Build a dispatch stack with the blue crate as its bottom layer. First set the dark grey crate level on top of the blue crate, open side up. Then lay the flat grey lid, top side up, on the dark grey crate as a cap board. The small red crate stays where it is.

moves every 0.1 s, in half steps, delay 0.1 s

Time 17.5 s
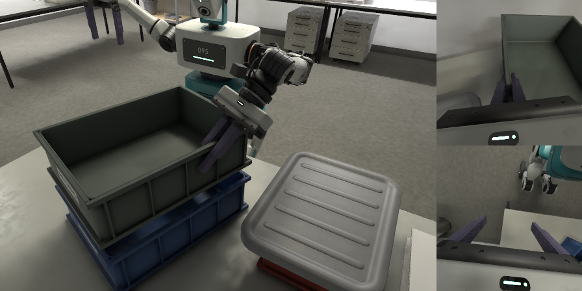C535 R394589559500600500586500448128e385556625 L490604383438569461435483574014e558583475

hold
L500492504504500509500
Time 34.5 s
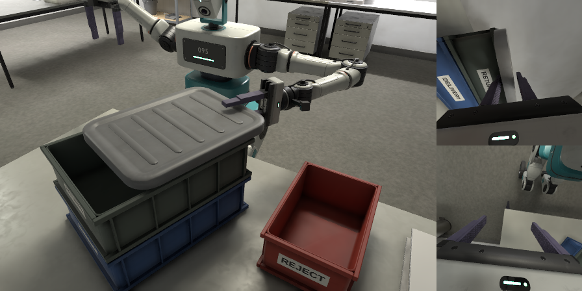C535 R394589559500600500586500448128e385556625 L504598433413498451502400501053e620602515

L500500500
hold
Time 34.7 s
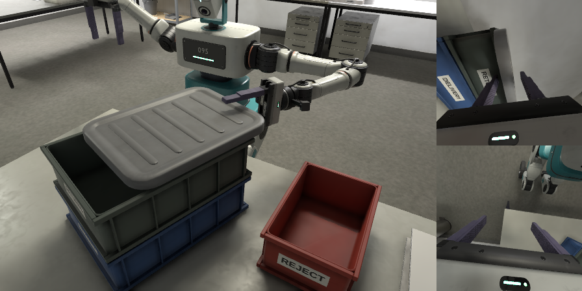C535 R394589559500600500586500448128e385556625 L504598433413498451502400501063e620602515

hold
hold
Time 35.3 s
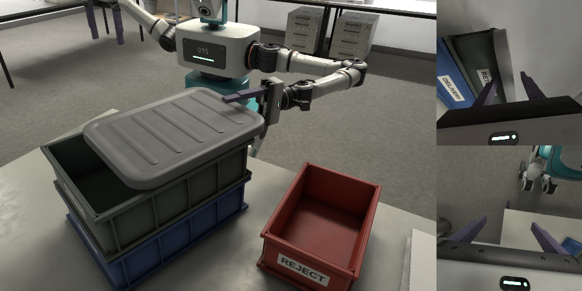C535 R394589559500600500586500448128e385556625 L505598433413498451501400501064e620601517

L544506540507500488500
L555504552508500486500
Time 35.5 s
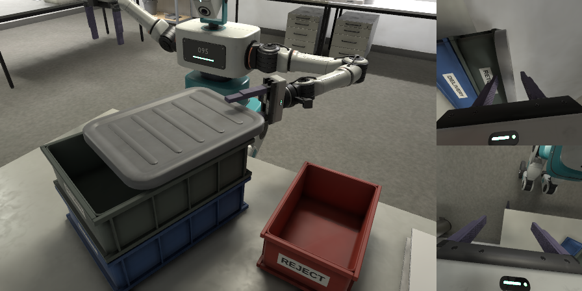C535 R394589559500600500586500448128e385556625 L507599435413502451498400499064e621599519

L548510556512500479500e518452576
L529518557515502474500e507438562
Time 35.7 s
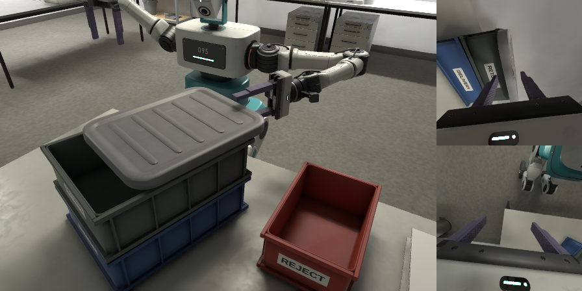C535 R394589559500600500585500448128e385556625 L515599442414510451491401495064e625592532

L511526551517502471500
L497528545517500471500
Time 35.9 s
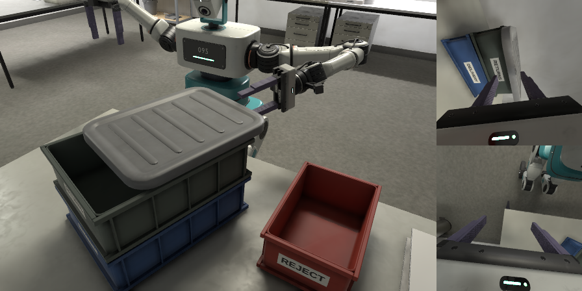C535 R394589559500600500586500448128e385556625 L517601447415519452483402490064e625589535

L485522529513500475500
L476516509509502482500
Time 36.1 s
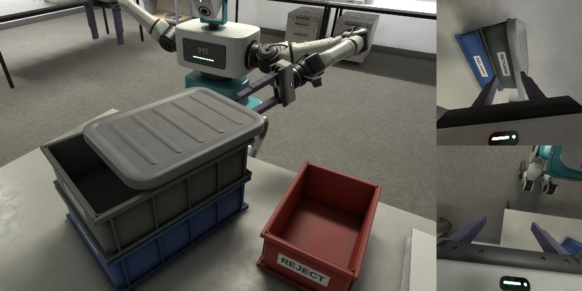C535 R394589559500600500586500448128e385556625 L517604452418532453472405484064e624579538

L467508485505502491500
L460502469
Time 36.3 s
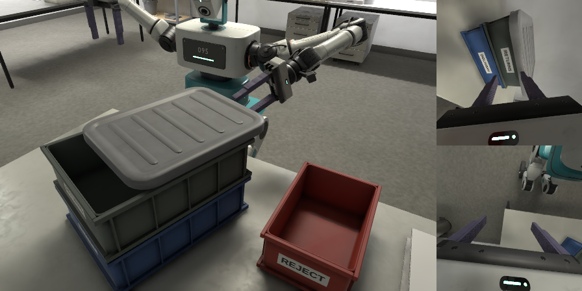C535 R394589559500600500586500448128e385556625 L514606453420541455464409481064e619570534

L455500462
L456500460
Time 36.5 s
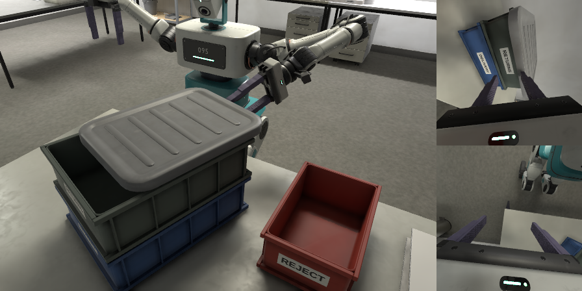C535 R394589559500600500586500448128e385556625 L509606449420541455464409480064e617568528

L461500463
L467500469
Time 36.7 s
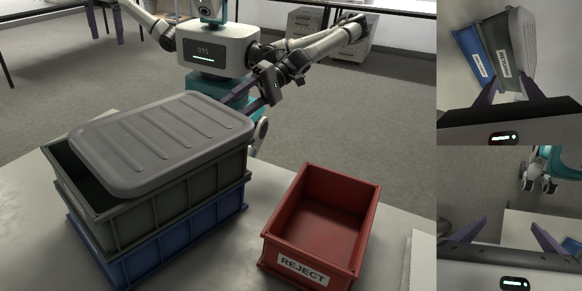C535 R394589559500600500586500448128e385556625 L504606445420541456464409480064e613566522

L473498475
L479500481
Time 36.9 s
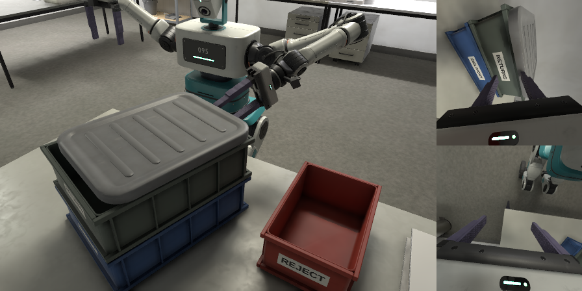C535 R394589559500600500586500448128e385556625 L501606442420541456464409480064e612565520

L488500488
hold
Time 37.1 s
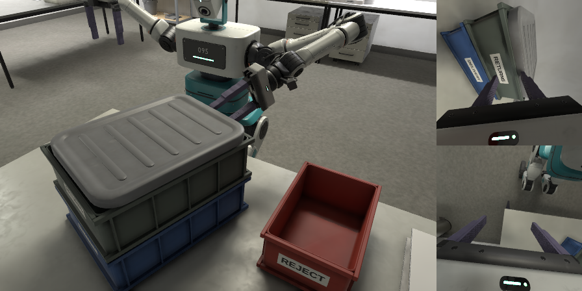C535 R394589559500600500586500448128e385556625 L499606440420541455464409480064e610564516

hold
L512494512
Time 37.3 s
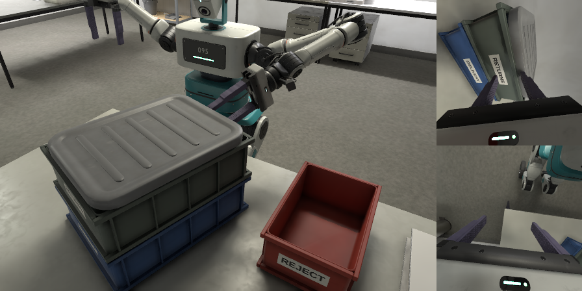C535 R394589559500600500586500448128e385556625 L499606439420541455465409480064e610565516

L528486524
L548474536
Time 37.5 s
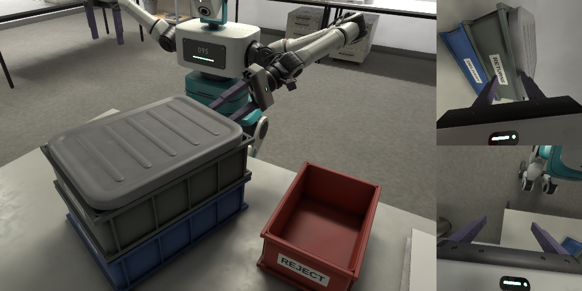C535 R394589559500600500586500448128e385556625 L499606440420541455465409480064e610565518

L559466545
L563448547
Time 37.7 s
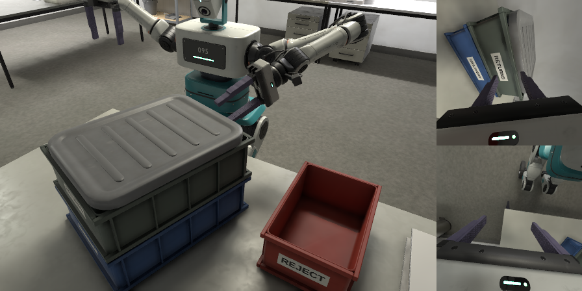C535 R394589559500600500586500448128e385556625 L505603444420540455465408481064e614566524

L560434540
L551428532
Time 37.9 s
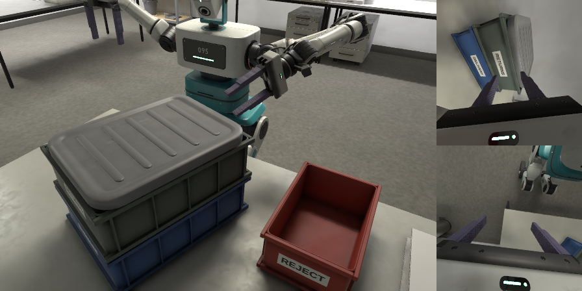C535 R394589559500600500586500448128e385556625 L511598449420540455465408481064e618568533

L541430525
L529444517
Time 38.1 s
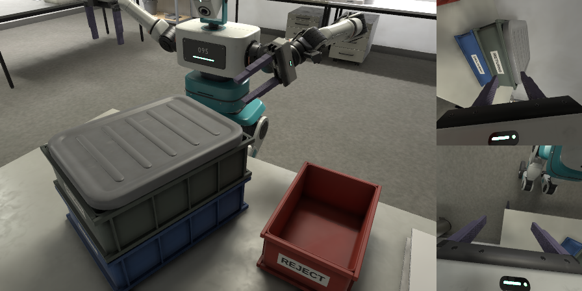C535 R394589559500600500586500448128e385556625 L517590453420540455465408481064e620569540

L520462510
L510482503
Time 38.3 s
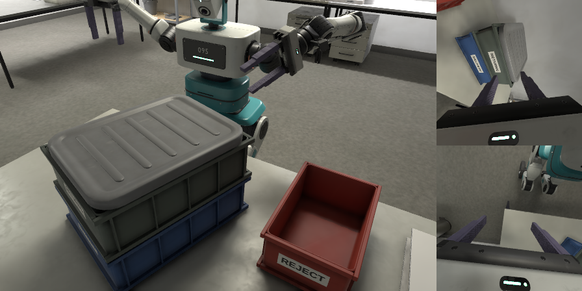C535 R394589559500600500586500448128e385556625 L521583455420540455465409481064e620569543

hold
hold
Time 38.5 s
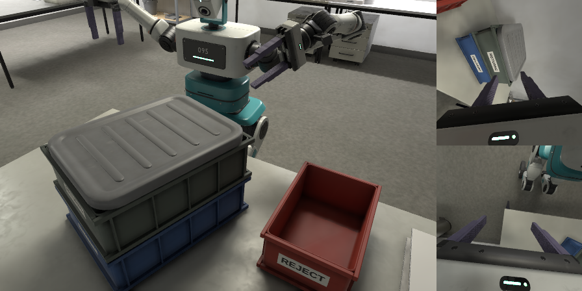C535 R394589559500600500586500448128e385556625 L522581455420541455464409480064e620569544

L500500500
hold
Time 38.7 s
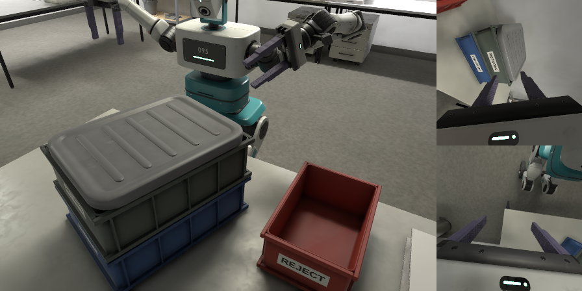C535 R394589559500600500586500448128e385556625 L522581455420541455465409480064e620569544

hold
hold
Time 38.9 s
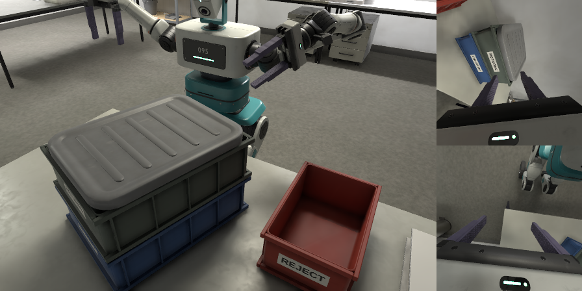C535 R394589559500600500586500448128e385556625 L522581455420541455465409480064e620569544

hold
hold
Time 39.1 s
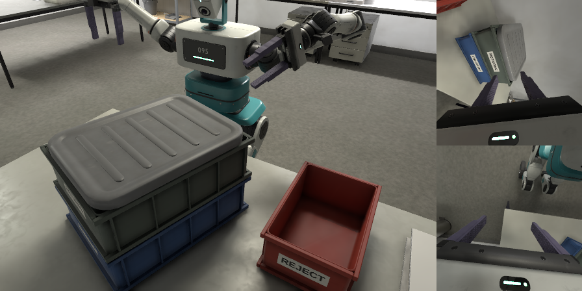C535 R394589559500600500586500448128e385556625 L522581455420541455465409480064e620569544

hold
hold
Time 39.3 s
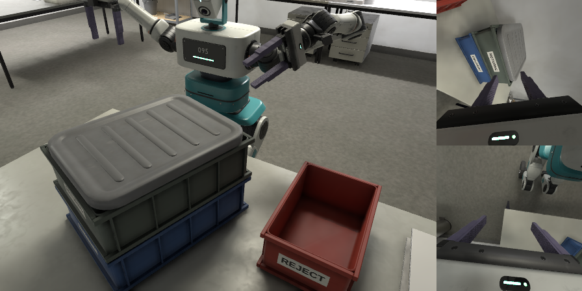C535 R394589559500600500586500448128e385556625 L522581455420541455465409480064e620569544

done
